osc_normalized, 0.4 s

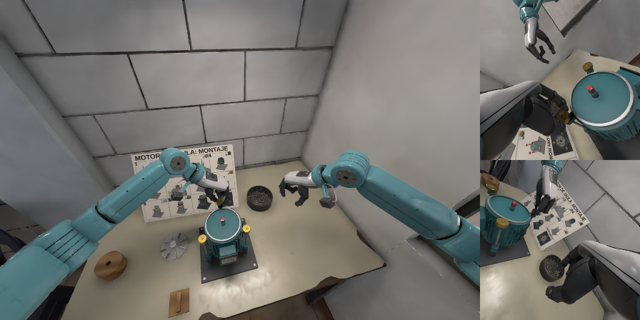R 468 -188 987, 0 1 -100, 75 66 0, 23, tips 15 20 124, 15 73 126, 6 43 74. L 486 57 958, 0 0 -100, -19 98 0, 3, tips 3 -36 124, 26 -62 125, 7 -45 70. Base. Camera 134 -3 1432, 77 -3 -63, -4 -100 0

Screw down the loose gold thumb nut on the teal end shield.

[0.000, 0.000, 0.000, 0.000, 0.000, 0.000, 0.52, 0.000, 0.000, 0.000, 0.000, 0.000, 0.000, 0.000, 0.000, 0.000, 0.000, 0.000, 0.000, 0.000, 0.000, 0.000, 0.88, -0.053, 0.077, 0.012, 0.037, -0.076, 0.018, 0.000, 0.000, 0.000, 0.000, 0.000, 0.000]
